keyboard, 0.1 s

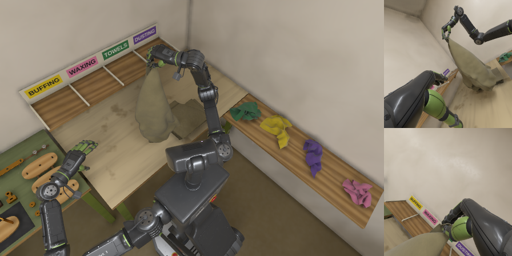R -134 715 784, -56 79 25, -72 -62 32, 0, tips 15 38 124, 22 49 125, 5 49 127, -12 47 122, -28 86 110. L -381 966 450, 24 76 60, -28 65 -71, 96, tips 15 12 123, 21 -106 124, 4 -106 125, -13 -107 122, -28 -104 102. Base. Camera 1318, 6 84 54, 100 -7 0

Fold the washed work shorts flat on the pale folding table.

R> w1 L> w1 B 0 1 0.0
